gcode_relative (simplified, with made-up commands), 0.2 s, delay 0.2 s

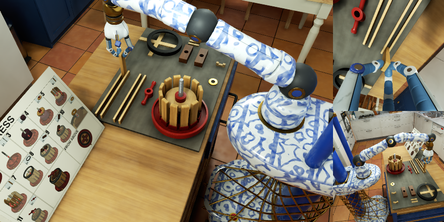R 698 -38 141, 2 1 -100, 100 1 2, 6, tips 0 -20 146, 6 3 146, -5 3 147. Base. Camera 205 748 938, 22 -58 -79, -94 -35 0

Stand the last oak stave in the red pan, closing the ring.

G91 G1 X-0.4 Y0.0 Z13.8 A0.0 B0.0 C0.0 S23.7
